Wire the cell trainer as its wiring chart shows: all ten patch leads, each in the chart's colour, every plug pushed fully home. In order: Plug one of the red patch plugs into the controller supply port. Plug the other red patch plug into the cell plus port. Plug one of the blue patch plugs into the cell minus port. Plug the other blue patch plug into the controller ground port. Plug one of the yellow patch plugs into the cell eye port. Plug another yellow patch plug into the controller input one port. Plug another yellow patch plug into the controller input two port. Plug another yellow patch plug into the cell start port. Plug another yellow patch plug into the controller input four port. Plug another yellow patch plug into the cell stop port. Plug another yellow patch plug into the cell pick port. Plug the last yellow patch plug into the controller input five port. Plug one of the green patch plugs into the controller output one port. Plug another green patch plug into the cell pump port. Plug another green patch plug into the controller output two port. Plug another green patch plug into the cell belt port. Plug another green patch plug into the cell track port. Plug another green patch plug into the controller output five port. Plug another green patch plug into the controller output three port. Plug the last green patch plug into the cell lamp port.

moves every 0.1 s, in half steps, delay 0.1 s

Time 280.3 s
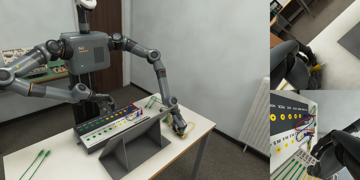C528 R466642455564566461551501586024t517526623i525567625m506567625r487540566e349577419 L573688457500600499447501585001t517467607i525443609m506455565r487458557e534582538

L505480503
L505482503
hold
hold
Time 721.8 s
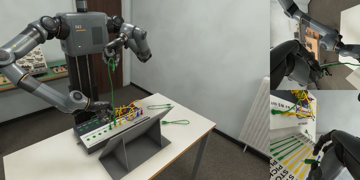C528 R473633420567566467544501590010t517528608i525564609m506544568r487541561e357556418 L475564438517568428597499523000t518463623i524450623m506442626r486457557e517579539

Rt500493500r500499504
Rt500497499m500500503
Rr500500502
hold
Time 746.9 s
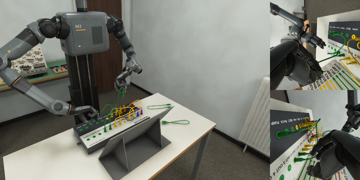C528 R440653442564573477553479582025t517526623i525568625m506567624r487540567e334565439 L482625482525571434594498533000t518463623i524451624m506443626r486457557e484581604

R476484485515522488500 L481508488517492503500
R478484486515522488500 L480508487517494503500
R479484489516522489500 L480506487517492503500
R480486490516522489500 L476508485515492502500
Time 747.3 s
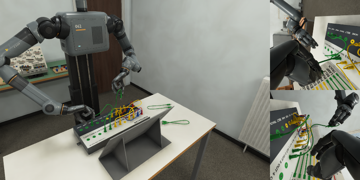C528 R435649439567570475563465569025t517526623i525568625m506567624r487540567e327564446 L478627480527579444592496538000t518463623i524451624m506443626r486457557e485584599

R483490490515522488500 L471514482513490501500t500492498
R483490490515522488500 L465518481511488502500
R484494492516520489500 L459518479506488501500t500491497i500502499m500507497r500500499
R487496494516520489500 L456518480502488501500t500490497i500503499
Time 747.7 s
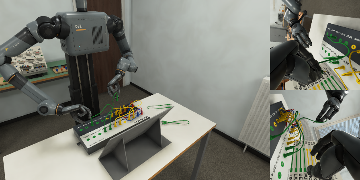C528 R431646436568568473569452553025t517526623i525568625m506567624r487540567e323565454 L471630476530584454589493545000t518463624i524451624m506443626r486457557e482590592

R491496495513520490500 L456520480500488500500
R492498498511516493500 L456520480498488499500t500492497i500502499
R494498499508512495500 L461518483500490500500t500493498m500506497
R498500499505508496500 L468516487499492502500t500492497m500507497
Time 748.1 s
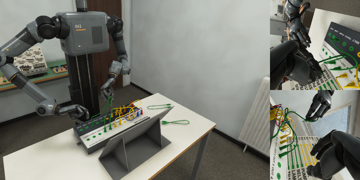C528 R428646435569566471572442539025t517526623i525567625m506567624r487540567e321566460 L462634472534584457584493553000t518463623i524451624m506443626r486457557e472594588

L476512490499494502500t500495499i500501500m500505498r500500501
R500500500501502498500 L483508494500496500500t499496499r500501502
L492504498r500501503
R500500500 L498502499
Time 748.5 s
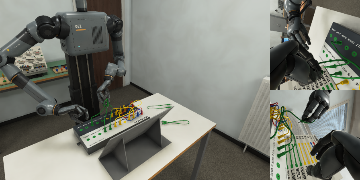C528 R428646435569565470572440535025t517526623i525567625m506567624r487540567e321567462 L457637470536584459582493557000t518464624i524451624m506443626r487458558e466595587

Lr500500502
hold
L498500499
L492504498
L485508498503502499500
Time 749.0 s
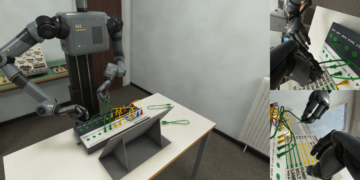C528 R428646435569565470572440535025t517526623i525567625m506567624r487540567e321567462 L457637469536584458582493557000t517464624i524451624m506443626r487458560e466596586

L479514496506502499500
L477520495506502499500
L478524498506502499500
L481528500506502499500
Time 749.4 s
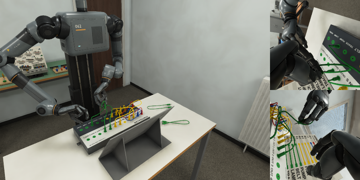C528 R428646435569565470572440535025t517526623i525567625m506567624r487540567e321567462 L452641469536585461583490555000t517464624i524451624m506443626r487458560e463596584

L487532502
L491534504e506502499
L493534503
L496534502
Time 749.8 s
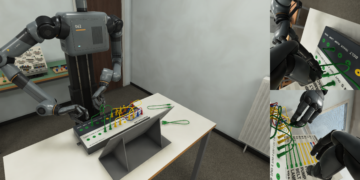C528 R428646435569565470572440535025t517526623i525567625m506567624r487540567e321567462 L449648469536585462583489554000t517464624i524451624m506443626r487458560e463597583

L495532504
L497532505
L499530506
L497524505
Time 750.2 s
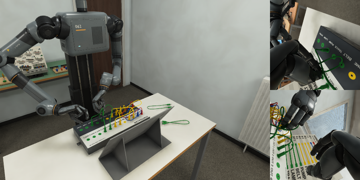C528 R428646435569565470572440535025t517526623i525567625m506567624r487540567e321567462 L449654470536585462583489554000t517464624i524451624m506443626r487458560e463597583

L498518503
L500512504
hold
hold
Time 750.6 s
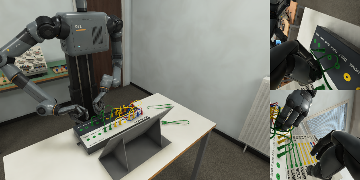C528 R428646435569565470572440535025t517526623i525567625m506567624r487540567e321567462 L449658471536585462583489554000t517464624i524451624m506443626r487458560e463597583

L500500500
hold
L498500499
L494502499
L488502497
L483506497
L482510496502498501500
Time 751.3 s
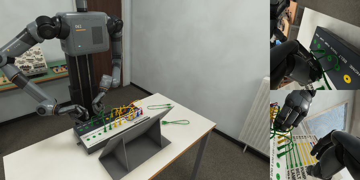C528 R428646435569565470572440535025t517526623i525567625m506567624r487540567e321567462 L447659470536585462583489554000t517464624i524451624m506443626r487458560e462597583

L485516498
L492520502
L497522505
L501516503e511500497
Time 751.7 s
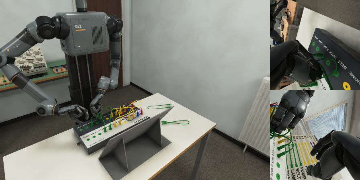C528 R428646435569565470572440535025t517526623i525567625m506567624r487540567e321567462 L444662470536586463583489555000t517464624i524451624m506443626r487458560e460598582

L501512503
L499510502
hold
hold
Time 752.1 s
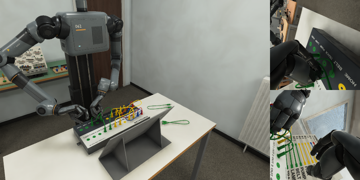C528 R428646435569565470572440535025t517526623i525567625m506567624r487540567e321567462 L444665471536586463583489555000t517464624i524451624m506443626r487458560e461598581

hold
hold
L506500506
L510502511
L513502513499502497500
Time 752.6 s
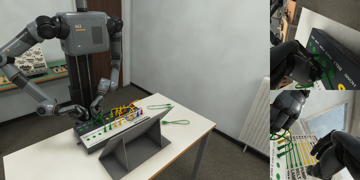C528 R428646435569565470572440535025t517526623i525567625m506567624r487540567e321567462 L444665471536586463583489555000t517464624i524451624m506443626r487458560e462598582

L513500513
L513500513
L513500510
L513500510
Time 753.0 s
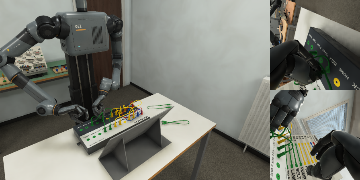C528 R428646435569565470572440535025t517526623i525567625m506567624r487540567e321567462 L447665474537585463583488554000t517464624i524451624m506443626r487458560e464597584

L513502513
L513502513
L513500510
L507498507
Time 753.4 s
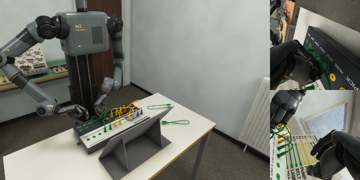C528 R428646435569565470572440535025t517526623i525567625m506567624r487540567e321567462 L450666476537585463583488554000t517464624i524451624m506443626r487458560e466596586

hold
L495500497
L488500493
L484498492
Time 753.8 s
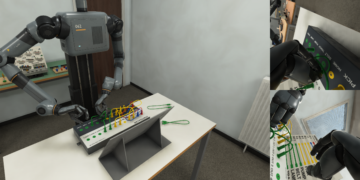C528 R428646435569565470572440535025t517526623i525567625m506567624r487540567e321567462 L450665477537585463583488554000t517464624i524451624m506443626r487458560e466595587

L484498492
L485498491e495504492
L486500492
hold
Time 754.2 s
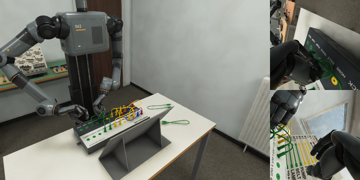C528 R428646435569565470572440535025t517526623i525567625m506567624r487540567e321567462 L447665475537585463583488554000t517464624i524451624m506443626r487458560e464596585

hold
hold
L499500502
L497502501
hold
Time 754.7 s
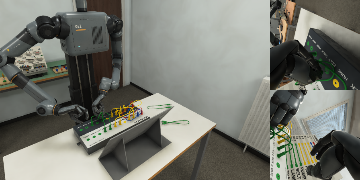C528 R428646435569565470572440535025t517526623i525567625m506567624r487540567e321567462 L446665474537585463583488554000t517464624i524451624m506443626r487458560e463596585

L500504500
hold
L500504500
L500506500
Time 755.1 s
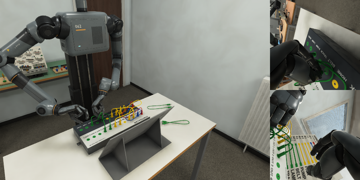C528 R428646435569565470572440535025t517526623i525567625m506567624r487540567e321567462 L446666474537585463583488554000t517464624i524451624m506443626r487458560e463596585

L500506500
L500506500
L500506500
hold
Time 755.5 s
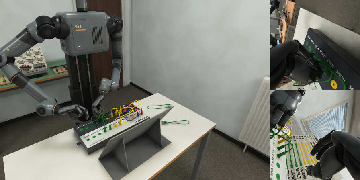C528 R428646435569565470572440535025t517526623i525567625m506567624r487540567e321567462 L446667474537585463583488554000t517464624i524451624m506443626r487458560e463597584

hold
Lt500494498
Lt500493498m500506498
Lt501490497i500503499m500507497r500500499
Lt501483494i500506497m500510495
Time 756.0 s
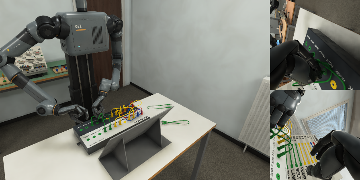C528 R428646435569565470572440535025t517526623i525567625m506567624r487540567e321567462 L446667474537585463583488554000t517463624i524451624m506443626r487458560e463597584

Lt503475490i499510495m500514493r500500498
Lt502477491i499509496r500499498
Lt501485494i500504498m500509495r500499498
L500504500t501483494i500506498m500510495r500499498
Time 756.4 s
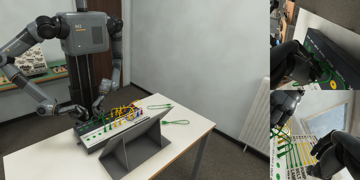C528 R428646435569565470572440535025t517526623i525567625m506567624r487540567e321567462 L446667474537585463583488554000t517462623i524452623m506443625r487458558e463597584

L500506500t502481492i499507497m500512494
L500508500t502483494i499506497m500511495
L501508498t502481493i499507497m500512495
L501508498t502478491i499508496m500513493
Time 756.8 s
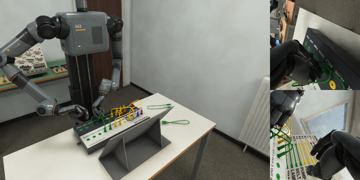C528 R428646435569565470572440535025t517526623i525567625m506567624r487540567e321567462 L446668475537585463583488554000t517462623i524452624m506443625r486457557e463597584

L500508500t503476490i499510496m500514493
L501510498t503475489i499510495m500515492
L501512498
L503512499
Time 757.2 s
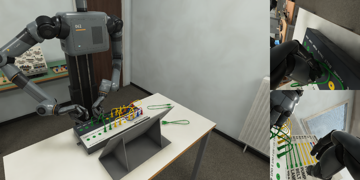C528 R428646435569565470572440535025t517526623i525567625m506567624r487540567e321567462 L445669474537585462583488554000t517462623i524452624m506443625r486457556e464597584

L503514499
L501516498
L501516498
hold
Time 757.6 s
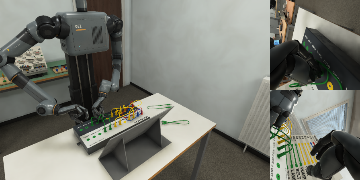C528 R428646435569565470572440535025t517526623i525567625m506567624r487540567e321567462 L445670475537585462583488554000t517462623i524452623m506444625r486457556e464597583

L504510498
hold
hold
hold
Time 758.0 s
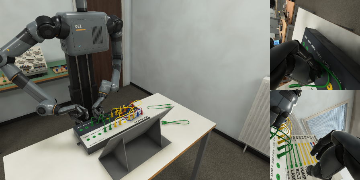C528 R428645435569565470572440535025t517526623i525567625m506567624r487540567e321567462 L445671475537585462583488554000t517462623i524452623m506444625r486457556e464597583

hold
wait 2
L504506498
L502504497
L503502495
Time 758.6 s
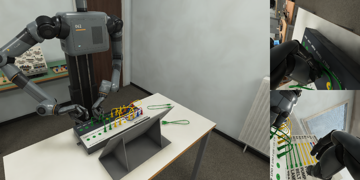C528 R428646435569565470572440535025t517526623i525567625m506567624r487540567e321567462 L445670475537585462583488554000t517461623i524452623m506444625r486457556e464597583

L504500498
hold
L502500497m500514493
Lt502484493i500503498m500509495r500501502
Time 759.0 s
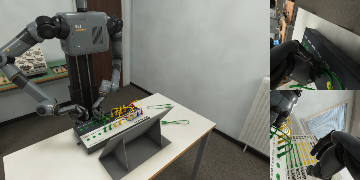C528 R428646435569565470572440535025t517526623i525567625m506567624r487540567e321567462 L445670475537585463583488554000t517461623i524452623m506444625r486457556e463597583

Lt500499498i501491501m500498498r500501505
Lt500510500i501484501m500492499r500502509
Lt499512501i501487501m500491500
Lt499513502i501489501m500492501r500501505
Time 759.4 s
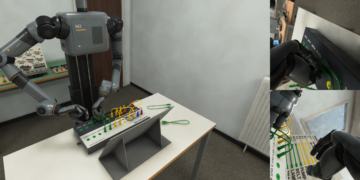C528 R428646435569565470572440535025t517526623i525567625m506567624r487540567e321567462 L446670474537585463583488554009t518466622i525441624m506438624r487459563e464597583

Lt499506501m500496501
Lt500501500m500499500
Li500499500
hold
Lt500499500
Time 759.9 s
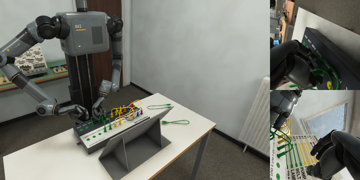C528 R428646435569565470572440535025t517526623i525567625m506567624r487540567e321567462 L446670474537585463583488554023t517473624i525434625m506433625r487460566e464597583

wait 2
L493488507
L486476515
L478468524
L474462526m500501500e479484534
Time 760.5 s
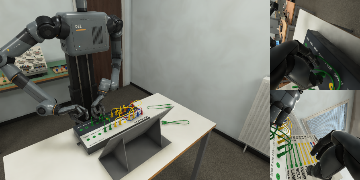C528 R428646435569565470572440535025t517526623i525567625m506567624r487540567e321567462 L444667476537585463583488554022t517473624i525434625m506433625r487460566e462596585

L473458528
L479456527501502498500e446476535
L489456529503510495500e442472533
L499454532505516491500e465474530
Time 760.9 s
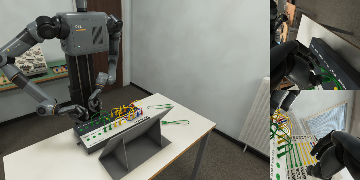C528 R428646435569565470572440535025t517526623i525567625m506567624r487540567e321567462 L439657482537585462584487553022t517473624i525434625m506434625r487460566e454592593

L512454531506518490500
L523456528508518491500
L530458523508520491500
L535460519507522488500
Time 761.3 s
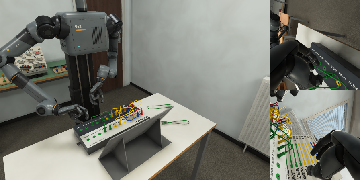C528 R428646435569565470572440535025t517526623i525567625m506567624r487540567e321567462 L442647489537584461589479540022t517473624i525434625m506434625r487460566e452588599

L538462514507522488500
L540464511507520488500
L544466508507520488500
L548468506509520489500
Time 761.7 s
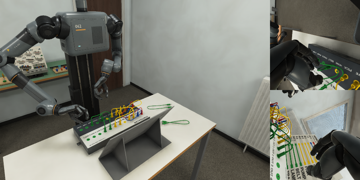C528 R428646435569565470572440535025t517526623i525567625m506567624r487540567e321567462 L450639492538583459592469523022t517473624i525434625m506434625r487460566e461588600

L553472502508518491500
L556478501506516490500
L550482498505514491500
L541486495504512493500
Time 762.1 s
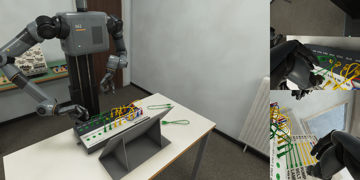C528 R428646435569565470572440535025t517526623i525567625m506567624r487540567e321567462 L462633492539582458592461509022t517473624i525434625m506434625r487460566e471589597

L529490494503510495500
L521494496502506497500
L513498498
L504500500501500498500
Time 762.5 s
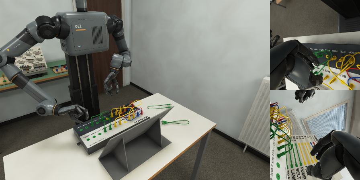C528 R428646435569565470572440535025t517526623i525567625m506567624r487540567e321567462 L468631491538582457591459502022t517473624i525434625m506434625r487460566e477590594

hold
hold
hold
Lt500504501i501494501m500503498
Lt500516502i502482503m500515486
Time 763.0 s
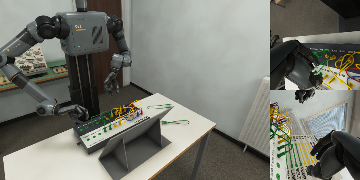C528 R428646435569565470572440535025t517526623i525567625m506567624r487540567e321567462 L468631491539582457591458502022t517473624i525434625m506434625r487460566e477590594

Lt500530501i503473502m500522467
Lt500534498i503469498m500517458
Lt500525496i502479496m500507470
hold
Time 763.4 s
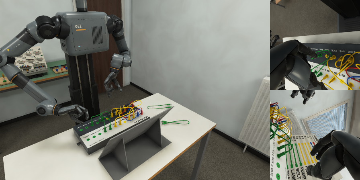C528 R428646435569565470572440535025t517526623i525567625m506567624r487540567e321567462 L468631491539582457591458502058t517504624i528401626m506457585r487460566e477590594

Lm500500495
Lm500499496
L502500501500502500500t500498501i499503501
L515500507503508499500i500503501
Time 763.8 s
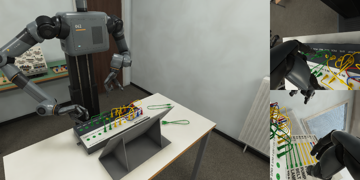C528 R428646435569565470572440535025t517526623i525567625m506567624r487540567e321567462 L468631491539582457591458502070t517513622i529395624m506456576r487460566e477590594

L529498513507516497500t500490503i499510503m500500497r500500498
L542496519508526495500t500496501i500503500m500500499r500500501
L552496523509530494500t500493501i499507500r500500501
L558498524509532494500t500498500i500502500m500500501r500500501
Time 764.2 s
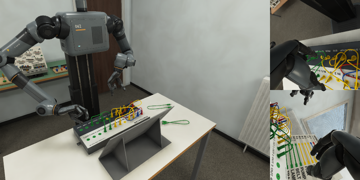C528 R428646435569565470572440535025t517526623i525567625m506567624r487540567e321567462 L475630494535583456589456487060t517506624i528403626m506456574r487460566e484588594

R500498500499500502500 L560500525510532492500t500494502i500504501m500500499r500500498
R503486502495496504500 L558500524510532492500t500501500i500498499m500500501r500500499
R510474504490492505500 L558502524511532493500t500496499i500504498r500500501
R516460505486488508500 L559500522510532495500t500496498i500505498r500500501
